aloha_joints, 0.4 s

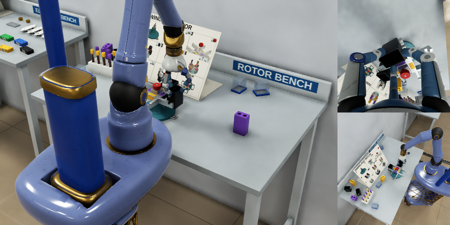R joints -11 15 1 127 0 37 -107, 407 72 138, 2 1 -100, -48 88 0, 42, tips 0 -29 146, 24 14 145, -25 14 146. Torso joints 594. Base. Camera -790 -745 943, 69 49 -53, 57 -82 -1
[-0.189, 0.256, 0.013, 2.214, 0.002, 0.653, -1.870, 0.29, 0.000, -0.029, 0.146, 0.024, 0.014, 0.145, -0.025, 0.014, 0.146, 0.594, 0.000, 0.000, 0.000]

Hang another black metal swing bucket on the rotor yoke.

[-0.228, 0.326, -0.029, 2.235, 0.025, 0.560, -1.891, 0.19, 0.000, -0.026, 0.145, 0.023, 0.013, 0.145, -0.022, 0.011, 0.145, 0.594, 0.000, 0.000, 0.000]
